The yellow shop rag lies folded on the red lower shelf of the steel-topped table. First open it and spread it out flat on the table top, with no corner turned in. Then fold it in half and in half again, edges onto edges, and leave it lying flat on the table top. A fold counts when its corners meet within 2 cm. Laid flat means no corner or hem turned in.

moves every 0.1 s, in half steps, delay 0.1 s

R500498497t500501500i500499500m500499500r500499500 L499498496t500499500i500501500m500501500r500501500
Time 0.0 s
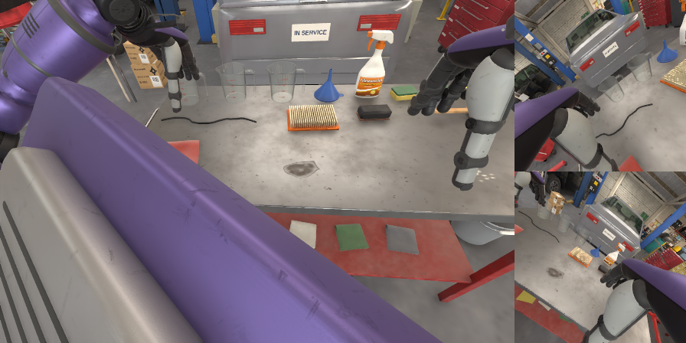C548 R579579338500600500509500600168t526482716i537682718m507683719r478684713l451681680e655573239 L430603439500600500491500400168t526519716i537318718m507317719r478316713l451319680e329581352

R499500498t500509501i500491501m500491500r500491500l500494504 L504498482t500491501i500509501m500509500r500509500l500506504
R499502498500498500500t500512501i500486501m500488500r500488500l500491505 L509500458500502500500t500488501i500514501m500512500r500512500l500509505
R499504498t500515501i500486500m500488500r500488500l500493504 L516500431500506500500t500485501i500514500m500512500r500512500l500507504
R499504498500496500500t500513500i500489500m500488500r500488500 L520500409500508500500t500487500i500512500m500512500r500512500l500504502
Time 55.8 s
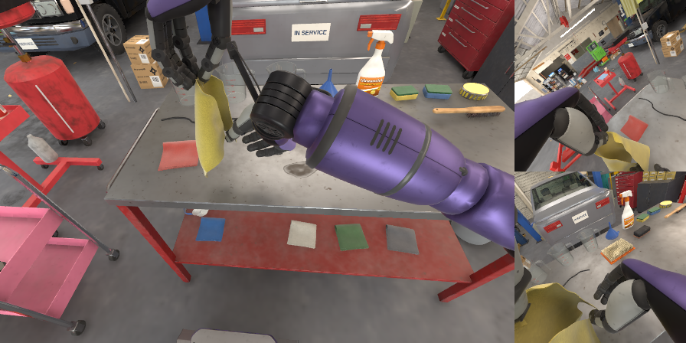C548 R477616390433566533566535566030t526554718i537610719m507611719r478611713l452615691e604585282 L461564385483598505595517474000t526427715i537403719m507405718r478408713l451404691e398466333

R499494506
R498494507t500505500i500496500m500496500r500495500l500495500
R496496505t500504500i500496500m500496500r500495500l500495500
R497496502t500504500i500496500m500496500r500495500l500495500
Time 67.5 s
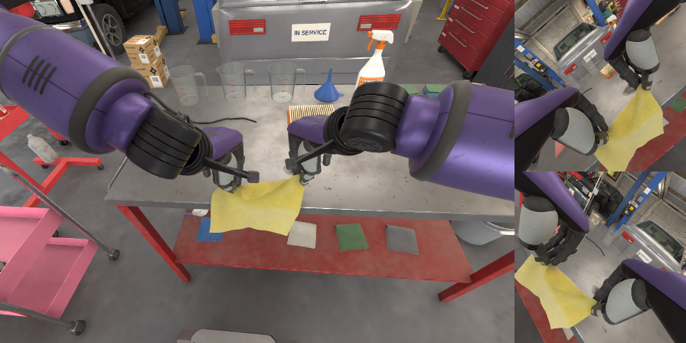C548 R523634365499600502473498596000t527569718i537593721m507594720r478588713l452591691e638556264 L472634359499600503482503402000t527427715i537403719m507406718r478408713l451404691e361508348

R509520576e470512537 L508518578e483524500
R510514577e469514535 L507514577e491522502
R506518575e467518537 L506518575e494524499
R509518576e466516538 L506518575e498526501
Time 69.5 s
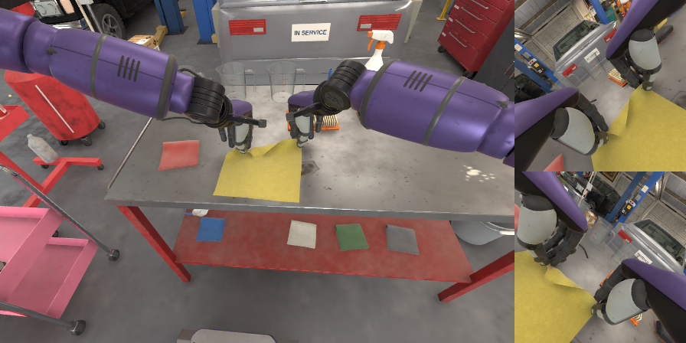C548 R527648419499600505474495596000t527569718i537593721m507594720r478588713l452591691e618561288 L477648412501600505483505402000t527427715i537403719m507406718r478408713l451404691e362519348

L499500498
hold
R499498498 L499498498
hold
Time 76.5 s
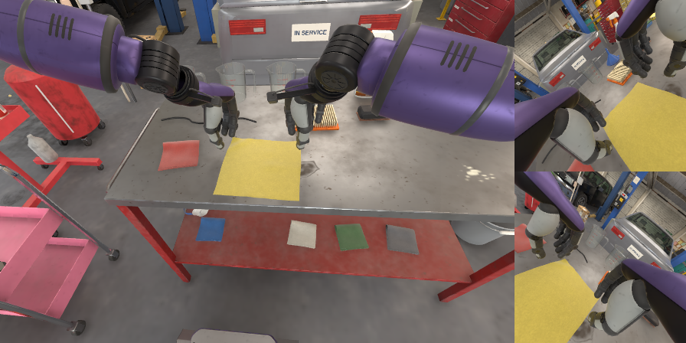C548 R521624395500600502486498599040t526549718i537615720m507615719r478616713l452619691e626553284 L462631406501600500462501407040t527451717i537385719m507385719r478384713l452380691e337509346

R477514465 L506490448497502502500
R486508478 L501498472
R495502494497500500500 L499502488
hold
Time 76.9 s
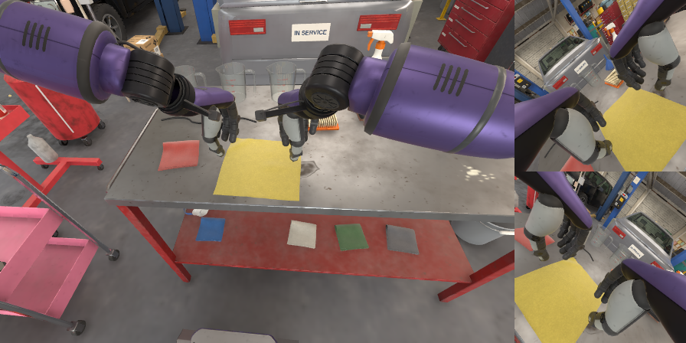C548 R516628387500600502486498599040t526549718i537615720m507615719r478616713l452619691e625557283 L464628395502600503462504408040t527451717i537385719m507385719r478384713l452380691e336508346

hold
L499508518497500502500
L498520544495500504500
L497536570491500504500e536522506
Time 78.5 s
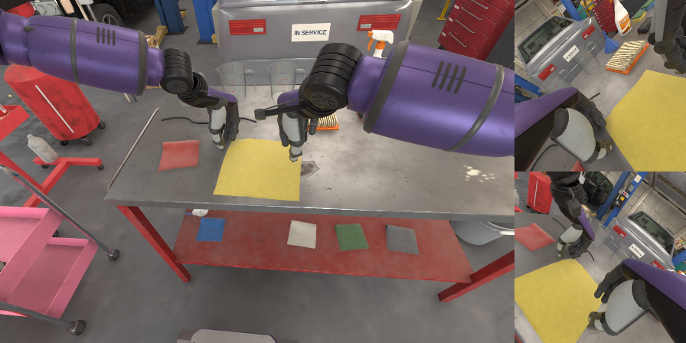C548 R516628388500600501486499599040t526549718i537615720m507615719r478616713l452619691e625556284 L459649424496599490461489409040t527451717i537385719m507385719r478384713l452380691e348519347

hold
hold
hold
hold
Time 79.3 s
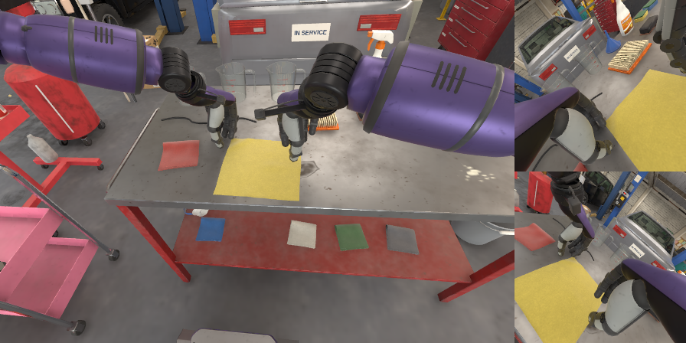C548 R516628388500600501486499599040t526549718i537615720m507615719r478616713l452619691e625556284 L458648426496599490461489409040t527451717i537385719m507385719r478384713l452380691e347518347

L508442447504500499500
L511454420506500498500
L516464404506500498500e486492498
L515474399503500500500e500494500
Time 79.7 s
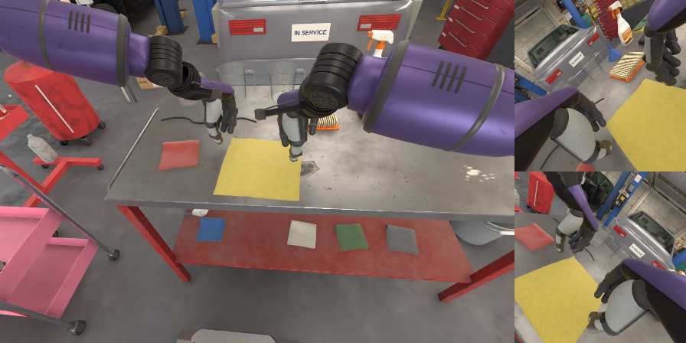C548 R516628388500600501486499599040t526549718i537615720m507615719r478616713l452619691e625556284 L460635417499600496461496408040t527451717i537385719m507385719r478384713l452380691e340510346

L516476407501502502500e508496501
L511482427e511498502
L505490446495502504500e515502504
L503498470
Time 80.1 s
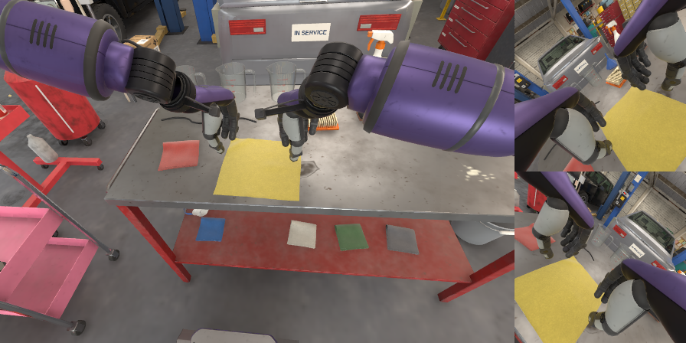C548 R516628388500600501486499599040t526549718i537615720m507615719r478616713l452619691e625556284 L463629400502600503462504408040t527451717i537385719m507385719r478384713l452380691e336508346

L501502487
L499502496
hold
R499500496t500496500i500504500m500505500r500504500l500504500 L498502494t500504500i500496500m500496500r500496500l500496500
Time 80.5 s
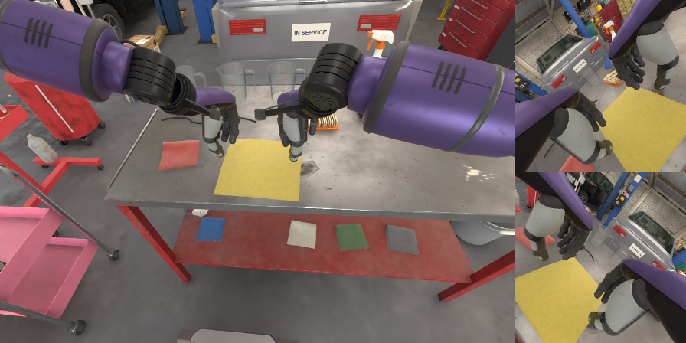C548 R516628388500600501486499599040t526549718i537615720m507615719r478616713l452619691e625556284 L464628395501600502462502408040t527451717i537385719m507385719r478384713l452380691e337507346

R498518491 L499518488
R498538484i500503500 L499538481
R498560474e491526494 L497558472e514548502
R497568470 L497566470e514550502
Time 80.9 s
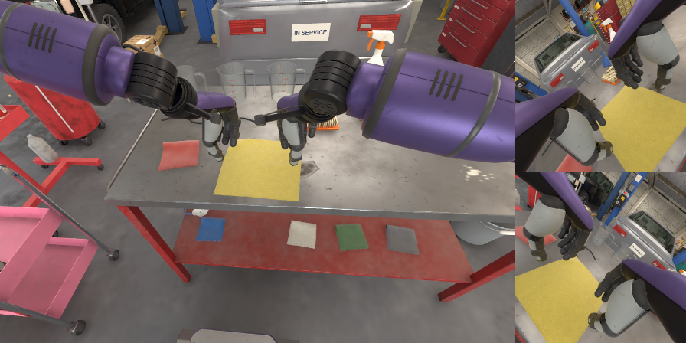C548 R516631387500600501486499599047t526545718i537619720m507619719r478620713l452623691e625558283 L464631394500600500461501408047t526455717i537382719m507381719r478380713l452377691e337510346

R497562475 L498560474e513552501
R498550484 L497550482e513544501
R498538494 L498538494
R498532494 L498532494
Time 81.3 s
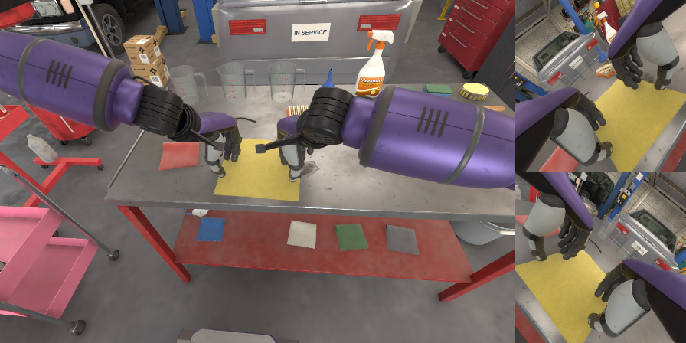C548 R516645382500600501486499599048t526545718i537619720m507620719r478620713l452623691e625564279 L463645389500600501461501408048t526455717i537381719m507381719r478380713l452376691e338518346

R500514497 L500514497
hold
R500502497
L500500497
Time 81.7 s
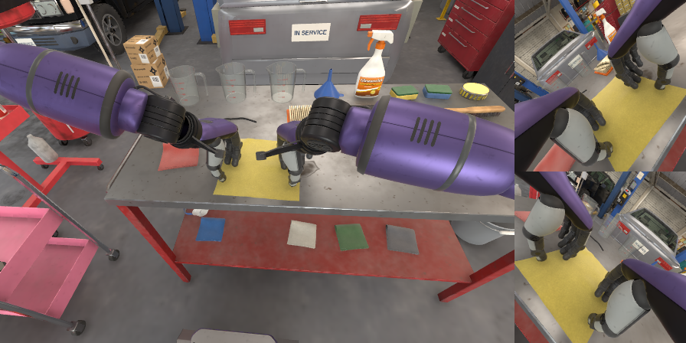C548 R516650381500600500486500599048t526545717i537619720m507620719r478620713l452623691e624566278 L463650388500600500461501408048t526455717i537381719m507381719r478380713l452376691e339522346

hold
Rt501500500
R500500493 L498500491
R498500484 L497500482
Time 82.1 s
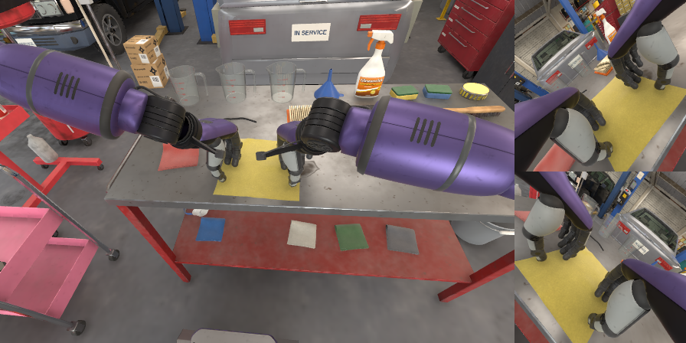C548 R516650381500600500486500599048t526545717i537619720m507620719r478620713l452623691e624566278 L463650388500600501461501408048t526455717i537381719m507381719r478380713l452376691e339522346

R497500475501498502500 L496502471500498500500t500500501
R493502468500496500500 L494502462e504512499
R493502463500496500500 L494502458501498502500e507510500
R494502462 L494502455500496500500t500502500e507512500
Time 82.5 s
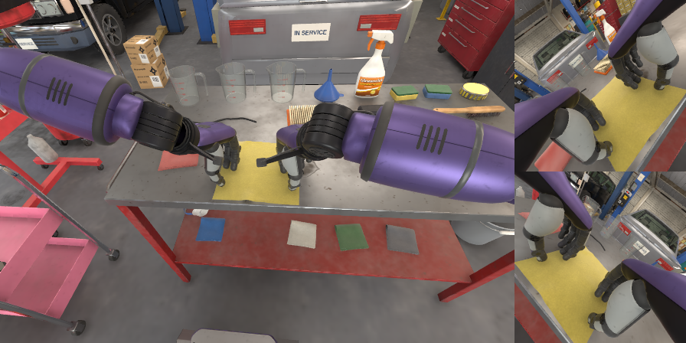C548 R515650376500600501485499599048t526546717i537619720m507620719r478620713l452623691e626566276 L462650383501600501463501407047t526454718i537381719m507381719r478380713l452376691e338523346

R496502464500496500500t500498501 L492504456498496501500
R493502463 L492504459
R494502472 L493504468
R498504484 L497504482498498501500t500502500
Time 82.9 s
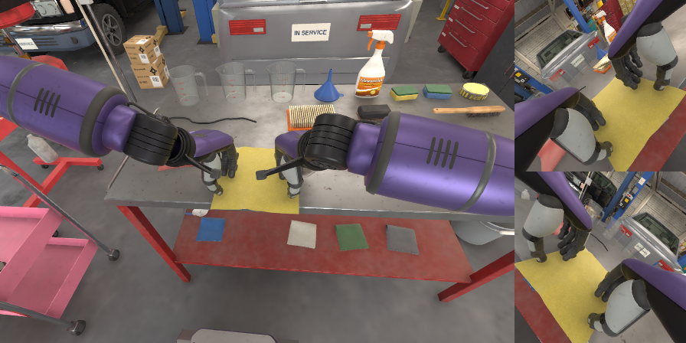C548 R513649369499600502483498598048t526545718i537619720m507620719r478620713l452623691e628566273 L461650374501600502465502406047t526454717i537381719m507381719r478380713l452376691e337524345

hold
R500504497497498500500 L499502496t500503501
hold
Rt500498500 Lt500503501
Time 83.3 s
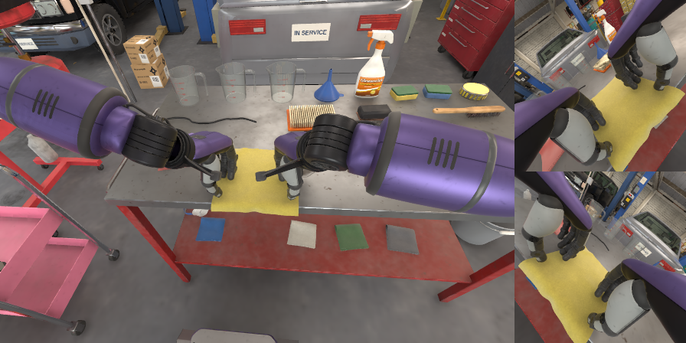C548 R513650369500600501482499598048t527545718i537619720m507620719r478620713l452623691e628566273 L461650373501600501465501406047t526454717i537381719m507381719r478380713l452376691e336525345

R501502494
hold
Rt500498500 Lt500504500
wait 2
Lt500502501
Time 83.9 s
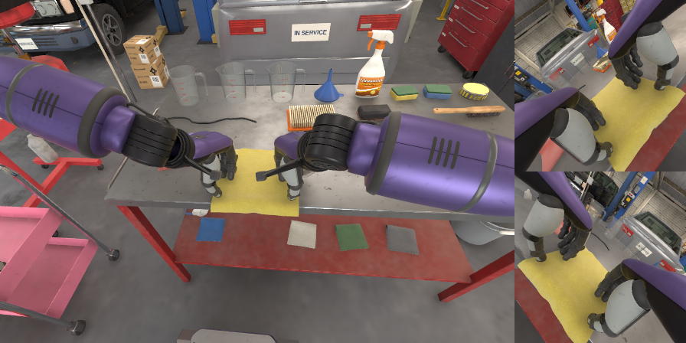C548 R513650369499600501482499598049t527544718i537619720m507620719r478620713l452623691e628566273 L461650373501600501465501406049t526456717i537381719m507381719r478380713l452376691e337525345

hold
R501492494503500500500t500501500i500499500r500495500l500495500 L499492496503500500500t501500500r500505500l500505500
R500470490507500500500t500506499i500496499m500499500e501492504 L498470491506500498500t501494499i500504500m500502500r500506500l500506500e500488500
R500454480514500502500t500502500i500499500m501500500l500497500e511490492 L496454481514500495500t501488498i500506499m500503500r500506500l500506500
R500452463524500502500t500506499i500497499m500498500r500498500l500498500 L492452462522500493500t501487497i500507498m500504499
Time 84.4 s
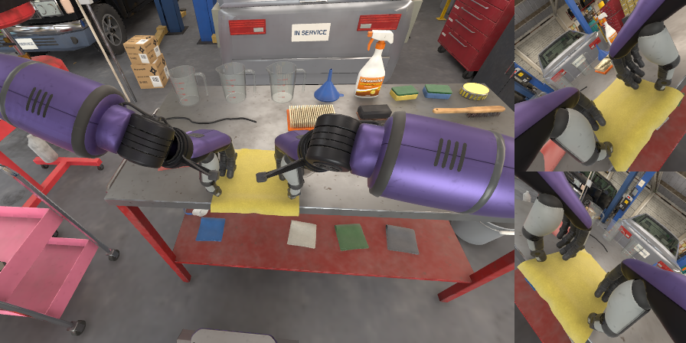C548 R513646368499600505482495598045t527547717i537617719m507619719r478616713l452619691e629566272 L461646373502600504466505406045t527453717i537383719m507382719r478385713l452381691e336523345

R500470446531500505500t500499500i500501500m500501500r500501500l500501500 L488472444530500493500t499502500i500498500m500501500r500496500l500497500
R502484439534502505500t500504499i500498500m500499500r500499500l500499500 L489488438533500491500i500496501e502552493
R503498436534502505500t500498500i500501500r500503500l500503500 L488502437533500491500t499508502e510560493
R500504436534500505500t500503500i500499500 L489504438531498492500e517566493
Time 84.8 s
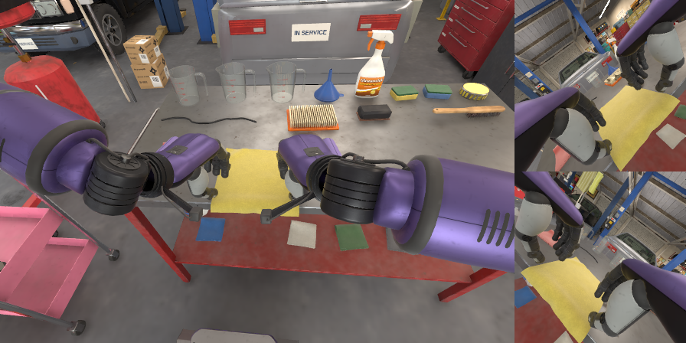C548 R514638359495596529484471594042t527549717i537616719m507619719r478615713l452619691e636568258 L459638363511595528467530410042t526451717i537383719m507383719r478382713l452379691e333529344

R499506434531500505500t500506499i500497499m500498499 L488506437530498493500e523568491
R501504437531500505500m500498500 L489504438530498493500e521572487
R502506442531500505500t499496501i500502501m500499501 L492506442530498490500e513588478
R501512447531502505500i500503501m500500501 L492512449530498490500e503598468
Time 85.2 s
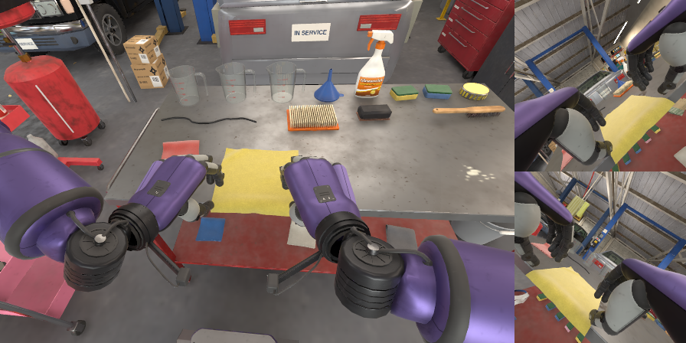C548 R514637349492586550486449585035t527554716i537614718m507617718r478618713l452621691e639575239 L457637353518586548471551419044t526453717i537383719m507383719r478382713l452379691e337545341

R500518456531502505500 L491520457531498492500e498602460
R501532467531500505500 L492532466531498492500e493600453
R502544476532500503500 L495542476532500489500e489596448
R503550483534500505500 L494548482533500488500e488594444
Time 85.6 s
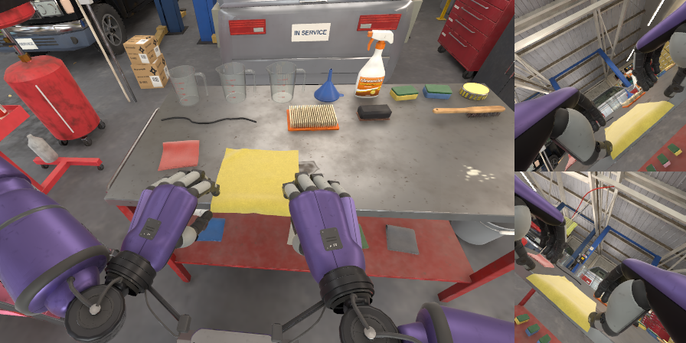C548 R514640340489567573489426567043t526548718i537617719m507617719r478618713l452621691e638581225 L455640345523568569478573436044t526453717i537383719m507383719r478381713l452379691e338567333

R501550484532500506500 L494550482533500488500e488590439
R501550484531502505500 L494548482535500487500e490584436
R502548486532502503500 L494546482533502488500e493576436
R501546487530502503500 L494546485530502490500e494570438
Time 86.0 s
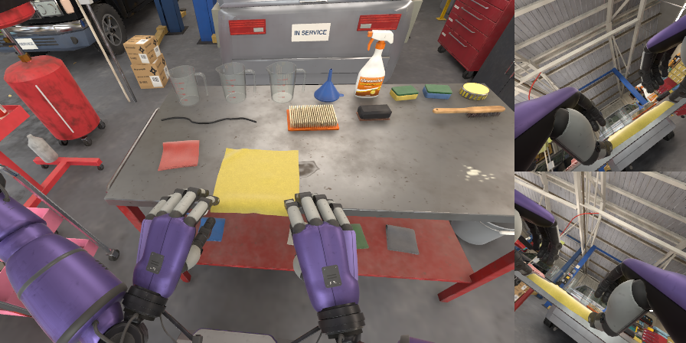C548 R515647337486547587493412546043t526547718i537617719m507617719r478618713l452621691e631592220 L455647343528548583485588455044t526453717i537383719m507383719r478381713l452379691e338588319

R500542490524502502500 L493542488526502491500e497562442
R501532494517502503500 L496532491520502493500e500546456
R500520497510502500500 L498522491512502496500e500528470
R499508498502502499500 L501510494503502498500
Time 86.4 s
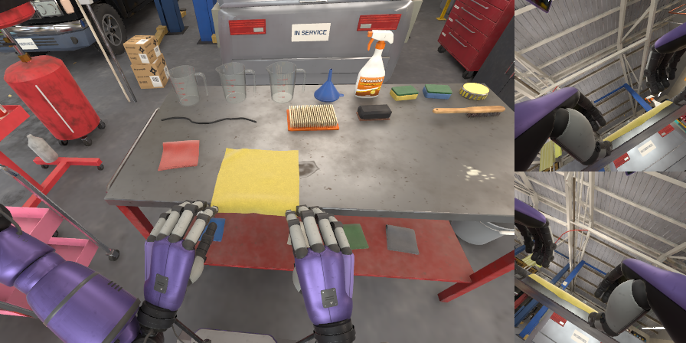C548 R515655335484524596497403524043t526547718i537617719m507617719r478618713l452621691e621602221 L454655341531525592492597477044t526453717i537383719m507383719r478381713l452379691e339603306

R500502500
L499498498497500502500
R499500498497500500500
R500500497
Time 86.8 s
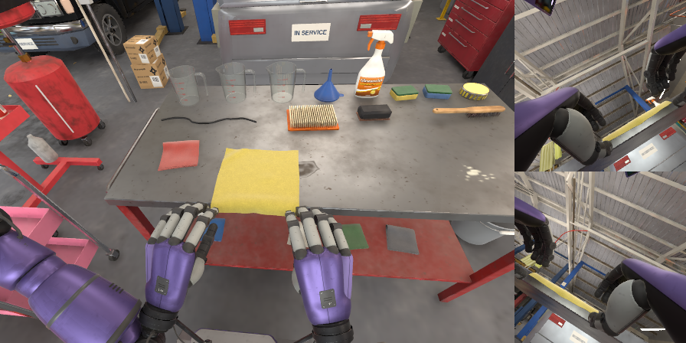C548 R515656335485524596496403524043t526547718i537617719m507617719r478618713l452621691e620603221 L454656341532524592492597477044t526453717i537383719m507383719r478381713l452379691e339604304

hold
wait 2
R500500500
L502498499
hold
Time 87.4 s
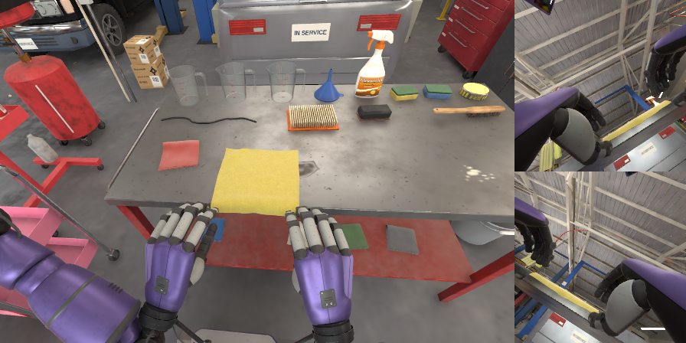C548 R515656335485525596496403524043t526547718i537617719m507617719r478618713l452621691e620603221 L454656341532524592492597477044t526453717i537383719m507383719r478381713l452379691e338604305

hold
hold
R498504514 L506504511e491506492
R497510530 L510508527e483514480
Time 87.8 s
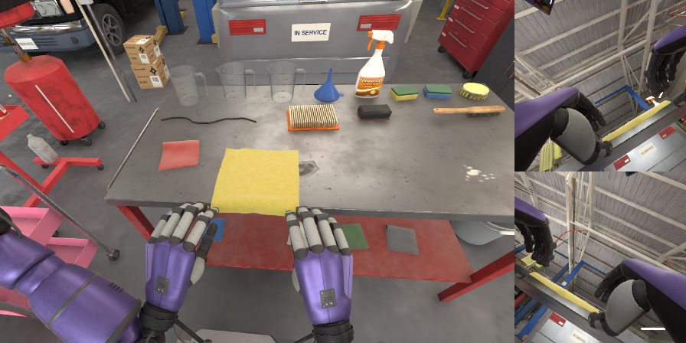C548 R515656336485525596496403524043t526547718i537617719m507617719r478618713l452621691e620603221 L454656341532524592492597477044t526453717i537383719m507383719r478381713l452379691e338604305

R496508538 L512510536e482514479
R493504538 L509506536e483512480
R493500535 L508502531e483512480
R494498529 L507500527e486510481
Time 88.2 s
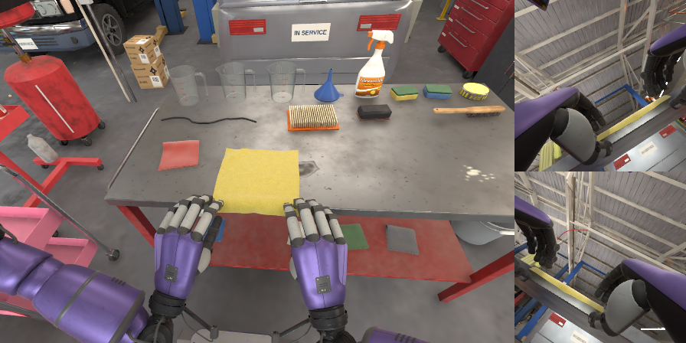C548 R514658344485524596497403524043t526547718i537617719m507617719r478618713l452621691e617605225 L457658348531524592492597477044t526453717i537383719m507383719r478381713l452379691e335607300

R497498517 L506498515e493506490
L501498504
hold
hold
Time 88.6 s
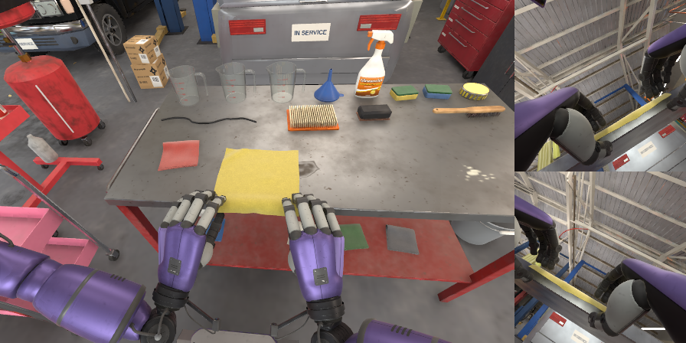C548 R513658348485525596496403524043t526547718i537617719m507617719r478618713l452621691e616606228 L458658353531525592492597477044t526453717i537383719m507383719r478381713l452379691e333609297

Rt501504500i500496500m500496500r500495500l500496500 Lt500495500i500504500m500503500r500505500l500504500
Rt501505500m500495500l500495500 Li500505500m500504500r500506500l500505500
Ri500495500m500495500r500495500l500495500 Lt500495500i500505500m500504500r500506500l500505500
Rt500504500i500495500m500495500r500495500l500495500 Lt500496500i500505500m500504500r500506500l500505500
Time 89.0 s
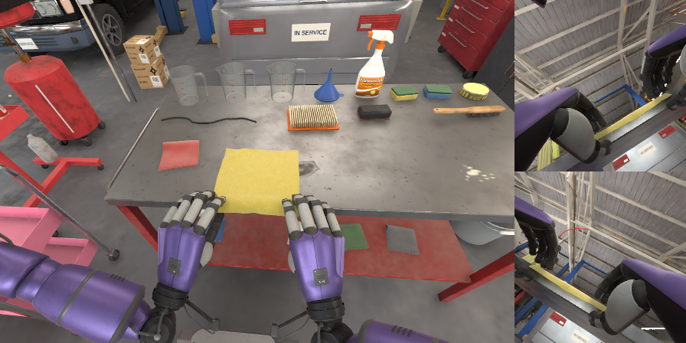C548 R513658348485525596496403524035t526551718i537613719m507613719r478613713l452617691e616606227 L458658353532524592492597477036t526449718i537387719m507386719r478386713l452383691e333609297

Rt500504500i500495500m500495500r500495500l500495500 Lt500496500i500505500m500504500r500506500l500505500
Ri500495500m500495500r500495500l500495500 Lt500496500i500505500m500504500r500506500l500505500
Rt500504500i500495500m500495500r500495500l500495500 Lt500496500i500505500m500504500r500506500l500505500
Rt500504500i500495500m500495500r500495500l500495500 Lt500496500i500505500m500504500r500506500l500505500
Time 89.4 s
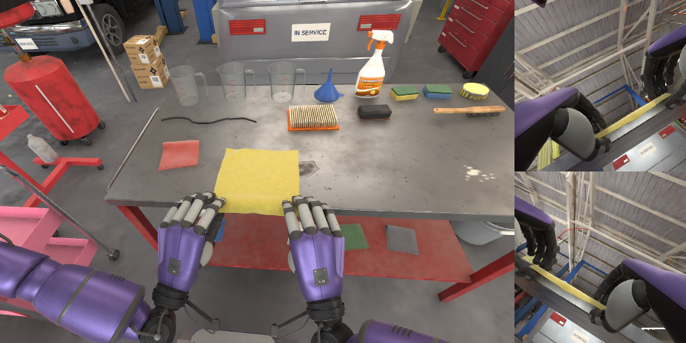C548 R513658348485525596496403524026t527555718i537608719m507608719r478608713l452612691e616606227 L458658353532524592492597477027t527445718i536392719m507391719r478393713l452388691e333609297

Ri500495500m500495500r500495500l500495500 Lt500501500i500505500m500504500r500506500l500505500
Rt500499500i500494500m500494500r500494500l500495500 Li500506500m500504500r500506500l500505500
Ri500494500m500498499r500494500l500495500 Li500507499m500505500r500506499l500505500
Ri500493499r500494500l500495500 Li500507499m500505500r500501499l500505500
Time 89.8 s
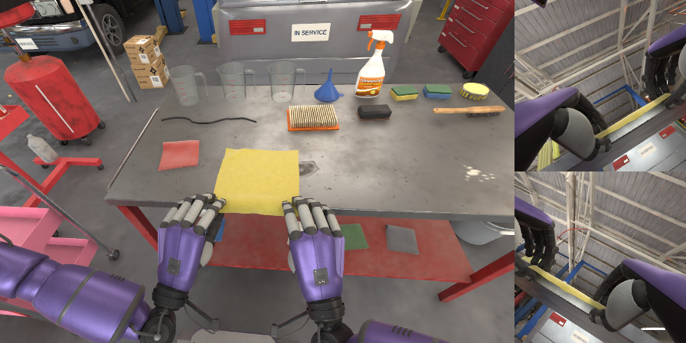C548 R513658348485524596496403524022t527555718i537603720m507604721r478601713l451605691e616606227 L458657353532524592492597477023t527445718i537397720m507395719r478400714l452395691e333609297

Rt500512498i499494498m500495498r500498499l501496500 Li500503499m500505500l500505500
Rt501521495i499490496m500493498r500496498 Lm500506500l500505500
Rt502529492i499486495m500491497r501495498 Lt500497500i500504499m500502499l500502500
Rt502529491i499485495m500490496r501496499l500498500 Lt500488498i500508498m501504498r500501500l500501500
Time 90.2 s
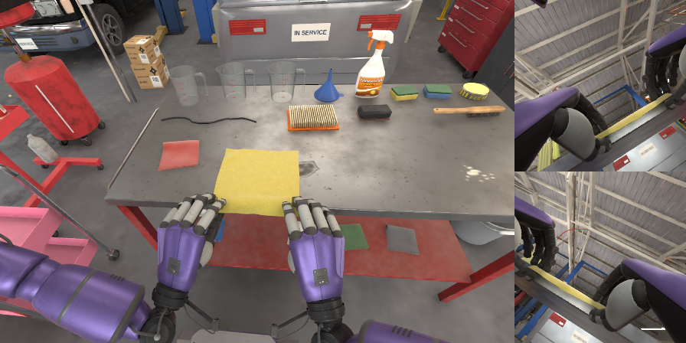C548 R513657348485524596496403524021t526556719i537602720m507604720r478599713l452600691e616606227 L458657352532524592492597477022t527446718i537398720m507398721r478401713l452402691e333609297

Lt501479494i499513496m501507496r500502499
Ri499485495 Lt502472491i499517494m501510496l500501500
Lt502472491i499517494r501503499
R499502498t503530490 L500500497r501502499l500501500e498502494
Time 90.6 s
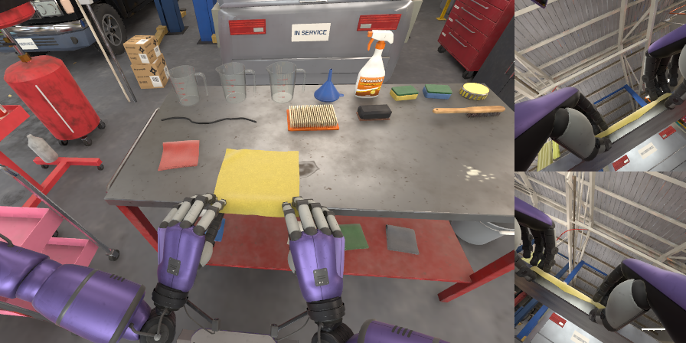C548 R513657348485524596496403524020t526555719i537601720m506603720r478599713l452598691e616606227 L458657352532524592492597477021t526445718i537399720m507397720r478401712l452402691e333609297

R500500497m501490497 L499498496e493506488
R499498496t503530491 L501498494e492508486
R499496496 L500496493t502471491i498516495l500501500e493508488
R500494493m501490496l500499500 L498494491r500501500e495504494
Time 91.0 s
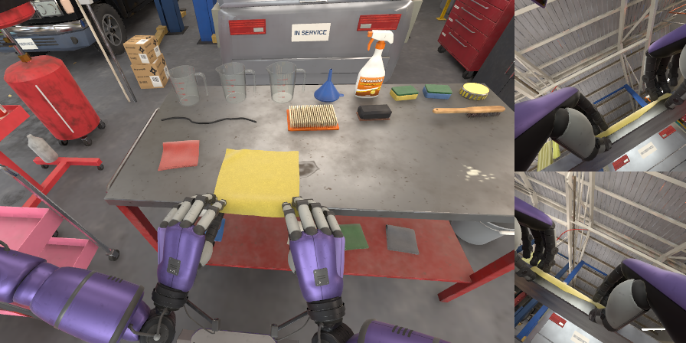C548 R513657348485524596496403524020t526555719i537599719m507602720r478598713l452598691e616605227 L458657352532524592492597477020t527446718i537401720m507398720r479402712l452403691e331610294

R500494493t502532490r500497499 L498494491
R498492491i499487496r500497499 L497492490t502469491i499515495m500509497l500501500
R498490491 L500492490r500501500
R499498496t501516494r500498499 L499498496t501485495i499511496m500504499
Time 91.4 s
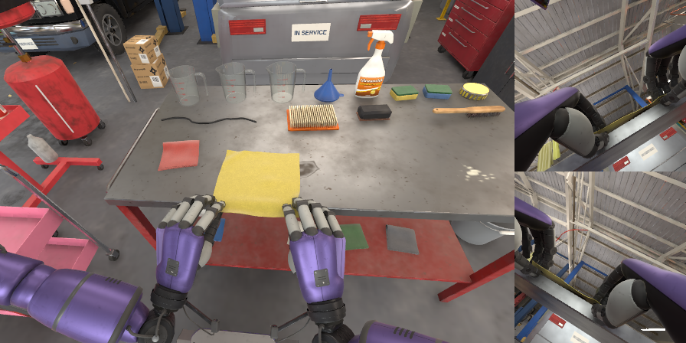C548 R513656346485524596496403524000t527570715i536594718m507599719r478595712l452597691e617605227 L458655351532524592492597478000t527430714i536406719m507406717r479403712l452404691e330611293

R500498497m500493498l500499500 L499498498i499513495m500502499l500501500
R499496496 L499496496r500501500
R500496493 L498496494t502486495m500502499l500502500
Rt502517494i499490496m500493497l500499500 L499496496m500502500
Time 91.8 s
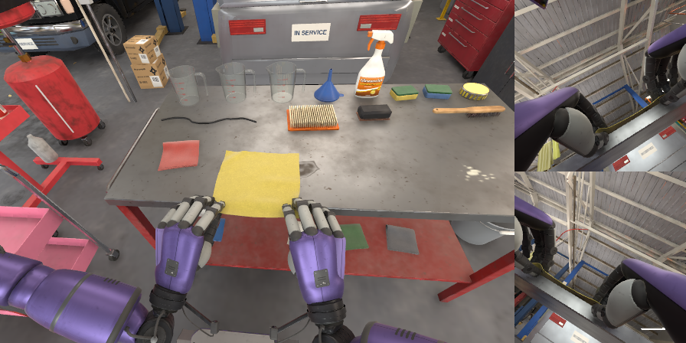C548 R513655346485525596496403524000t527570715i536594718m507598719r478594711l452596691e618605226 L458655351532524592492597477000t527429714i536406719m507409716r479404712l452405691e329611293

Lr500501500
R500498500
Lt501485495i499514496
Ri500490497 Lr500501500
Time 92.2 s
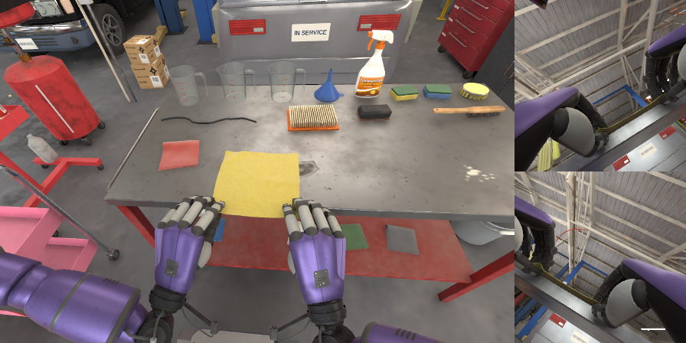C548 R513655346485524596496403524000t527571715i536594718m507597719r478594711l452596691e618605226 L458655351532524592492597477000t527429715i536406719m507410716r479405712l452407691e329611293

Lm500501500l500501500
R500500497 Lt502484495i499515495m500502500
Lr500501500l500502500
Ri499490496 Lt502483494m500502499
Li499516494m500503499
Lt502482494r500501500
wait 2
Lr500501500
